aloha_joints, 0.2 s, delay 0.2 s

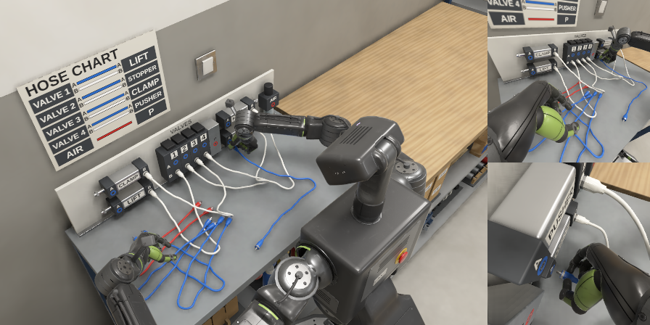R joints 78 18 -75 63 52 -90 144, 663 -136 37, 40 39 -83, 0 -91 -43, 3, tips 18 33 106, 19 58 108, 6 46 62, -10 43 55, -22 42 51. L joints 107 99 -96 109 132 -65 4, 362 343 184, -17 -65 -74, -97 26 0, 14, tips 15 -27 125, 15 -68 125, 6 -44 75, -10 -40 66, -21 -39 59. Torso joints 377. Base. Camera -284 616 1147, 55 -46 -70, -67 -74 -4
[1.862, 1.735, -1.674, 1.903, 2.296, -1.127, 0.067, 0.14, 0.015, -0.027, 0.125, 0.015, -0.068, 0.125, 0.006, -0.044, 0.075, -0.010, -0.040, 0.066, -0.021, -0.039, 0.059, 1.370, 0.322, -1.313, 1.108, 0.913, -1.569, 2.518, 0.03, 0.018, 0.033, 0.106, 0.019, 0.058, 0.108, 0.006, 0.046, 0.062, -0.010, 0.043, 0.055, -0.022, 0.042, 0.051, 0.377, 0.000, 0.000, 0.000]

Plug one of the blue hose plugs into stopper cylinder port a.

[1.862, 1.735, -1.674, 1.903, 2.296, -1.127, 0.068, 0.14, 0.015, -0.027, 0.125, 0.015, -0.067, 0.126, 0.006, -0.044, 0.075, -0.010, -0.041, 0.066, -0.021, -0.039, 0.060, 1.385, 0.280, -1.306, 0.995, 0.938, -1.559, 2.433, 0.00, 0.019, 0.040, 0.103, 0.020, 0.049, 0.102, 0.006, 0.045, 0.062, -0.010, 0.044, 0.055, -0.021, 0.041, 0.051, 0.377, 0.000, 0.000, 0.000]
